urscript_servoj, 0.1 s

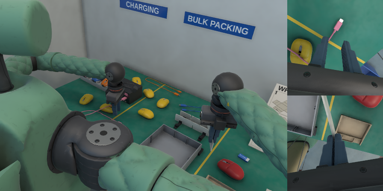R joints 89 104 -77 144 -80 97 -152, 381 -489 199, 0 0 -100, 21 -98 0, 1. L joints 78 27 -83 126 80 -97 11, 535 -45 75, 2 0 -100, -100 -6 -2, 26. Torso joints 582. Base. Camera -251 -451 750, 79 27 -55, 35 -93 4
servoj([1.5591, 1.8190, -1.3368, 2.5075, -1.3934, 1.6942, -2.6538]) # right
rq_move(252) # right
servoj([1.3581, 0.4732, -1.4571, 2.2036, 1.4044, -1.6920, 0.1949]) # left
rq_move(195) # left
set_torso([0.582])
set_base([0.000, 0.000, 0.0000])

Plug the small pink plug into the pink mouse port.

servoj([1.5578, 1.8195, -1.3390, 2.5087, -1.3964, 1.6915, -2.6535]) # right
rq_move(255) # right
servoj([1.3566, 0.5387, -1.4576, 2.2271, 1.4051, -1.6816, 0.1937]) # left
rq_move(188) # left
set_torso([0.583])
